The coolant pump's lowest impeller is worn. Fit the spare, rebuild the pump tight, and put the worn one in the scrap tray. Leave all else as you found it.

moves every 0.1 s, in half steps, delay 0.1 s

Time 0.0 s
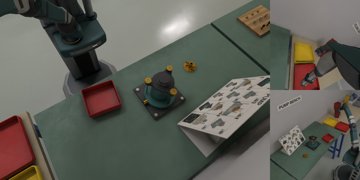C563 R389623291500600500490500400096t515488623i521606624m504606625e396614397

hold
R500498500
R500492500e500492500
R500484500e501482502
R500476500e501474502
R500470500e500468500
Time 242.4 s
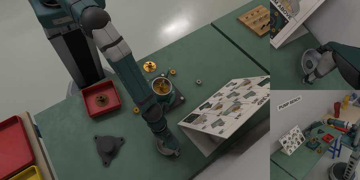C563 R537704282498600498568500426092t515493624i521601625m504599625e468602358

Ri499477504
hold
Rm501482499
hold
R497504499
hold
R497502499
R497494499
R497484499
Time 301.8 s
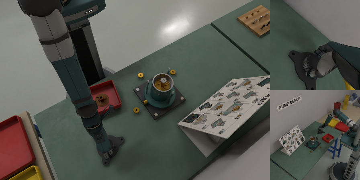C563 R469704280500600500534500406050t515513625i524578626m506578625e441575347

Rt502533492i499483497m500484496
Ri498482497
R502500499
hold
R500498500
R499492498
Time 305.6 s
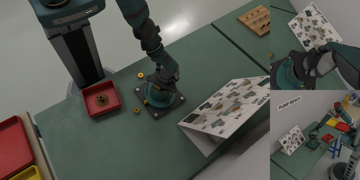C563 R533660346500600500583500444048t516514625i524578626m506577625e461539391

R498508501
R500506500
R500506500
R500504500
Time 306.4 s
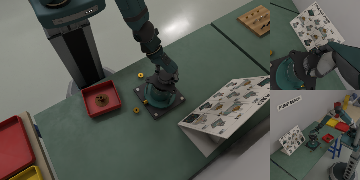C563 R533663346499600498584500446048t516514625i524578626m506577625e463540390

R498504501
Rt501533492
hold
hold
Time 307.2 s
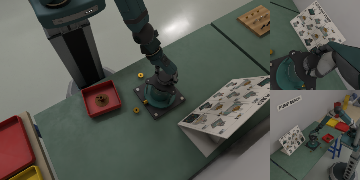C563 R533666346499600498584500446048t515514625i524578626m506577625e464542389

R498508501
hold
R501504502
R503504503500498500500
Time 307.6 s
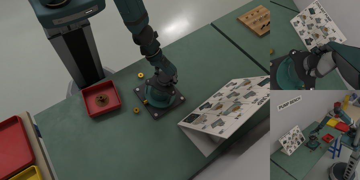C563 R532667346499600498584500446048t515514625i524578626m506577625e465543388

R505502502
R505500502
R503502501
R500506500
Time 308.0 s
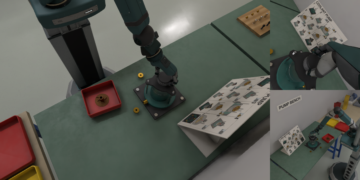C563 R533668346499600498585500447048t515514625i524577626m506577625e465543388

R500506500
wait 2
Rt501517497i499491499m500492498
Rt500501500i500500501m500499500
Rt500498500i500502500m500502500
Rt500496500i500504500m500504500
Rt500491500i500510499m500510500
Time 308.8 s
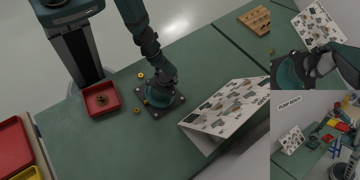C563 R533668346499600497585499447051t515512625i524579626m506578626e465543388

R498502501t500490499i500511499m500512499
Rt500494500i500507500m500508500
Rt500499500i500502500m500502500
R500492500
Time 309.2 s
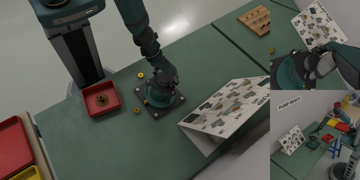C563 R533669346499600497585500447071t515503624i524589625m506590625e466544388

R500478500
R500468500t500501500
R497464499
R497472499
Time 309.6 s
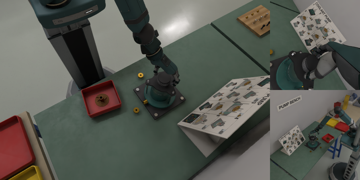C563 R533665346499600497585499447070t515504624i524589626m506589626e464541389

R500486500
R500496500
hold
hold
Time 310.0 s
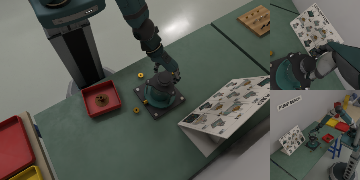C563 R533661346499600497585500447069t515504624i524589626m506589626e462539390

R491492493500502500500t500512500i500489500m500488500
R482484486500506500500
R469486475502508499500t500511500i500489500m500489500
R456494470502512499500t500503500
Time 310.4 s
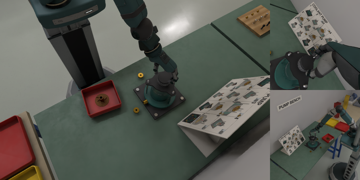C563 R530659344499600498583500444050t515514625i524580626m506579626e460538390

R445504461502516499500t500502500i500497500
R437510453502518499500t500499500i500499500
R435516452500518500500t500508499i500495499m500495499
R438520455500516500500t500502500i500499500m500499500
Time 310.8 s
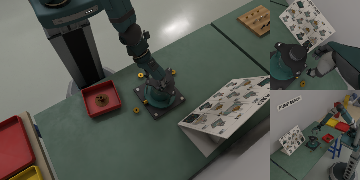C563 R518660336499600499576500435045t515516625i524576626m506576626e456536387

R446534460500514500500t501510499i500495500m500495499
R457548465500514500500t500498500i500502500m500502500
R463568471502512499500t500498500
R467584476500510500500
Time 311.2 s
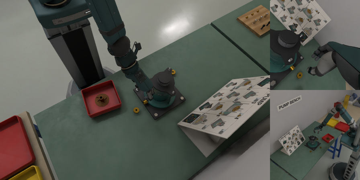C563 R508669328500600500569500427036t515522624i524573625m506573625e454539381

R473592480500506500500i500501500
R477592485500506500500
R484582491
R490568495
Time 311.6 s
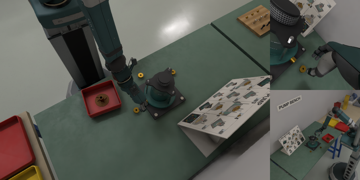C563 R503688325500600501565501424041t515519624i524575625m506575625e459552370

R495548498
R497532499
R499516498
R500506500
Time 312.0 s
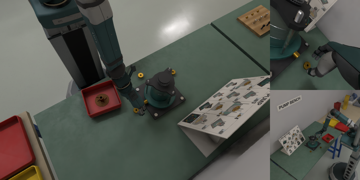C563 R502698324500600500564500424041t515519624i524575625m506575625e462561366

hold
hold
R500514500
R500528500
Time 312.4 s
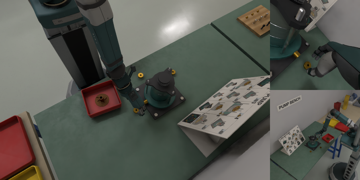C563 R502698324500600500565500424041t515519624i524575625m506575625e462562366

R500534500
R499532498
R497526499
R498520501
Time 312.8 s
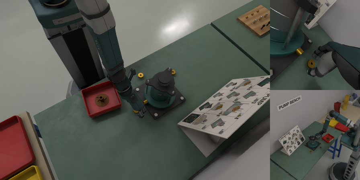C563 R502706324500600500565500424041t515519624i524575625m506575625e464568363

R500510500
hold
hold
Rt500506500i500495500m500494500
Rt500512500i500489500m500488500
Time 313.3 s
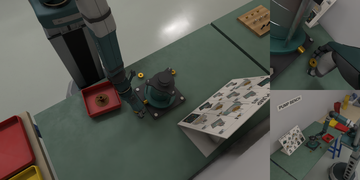C563 R502707324500600500564500424041t515519624i524575625m506575625e465570363

R499500498i500488500
Rt500502500i500499500m500499500
Rt500506498i499499499m500499498
Rt501513496i499497498m500496497
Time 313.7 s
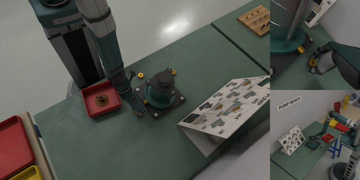C563 R502707324500600500564500424026t515526625i524567625m506567626e465570363

Rt501514496i499494498m500494497
Rt501508498i500495499m500495499
hold
R500498500
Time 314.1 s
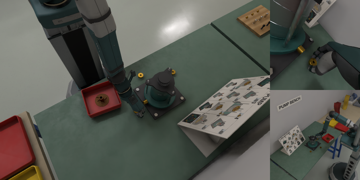C563 R502708324500600500564500424023t516529624i524567625m506567625e465570363

R500496500t500507498
R500482500
R500464500
R500442500t500509498
